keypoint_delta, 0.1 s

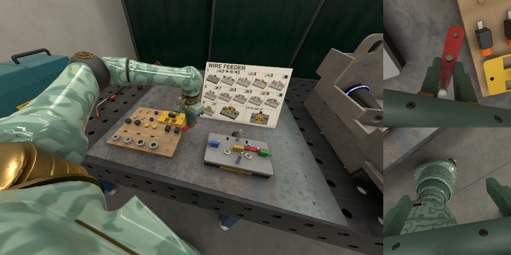R 306 161 15, 0 100 0, 82 0 -57, 110. L -6 399 440, -1 100 0, -69 -1 73, 19. Base. Head 35 44. Camera 493, 0 70 72, 100 0 0

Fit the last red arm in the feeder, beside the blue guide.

R500500500 L544497471517499500488499502 B500500500
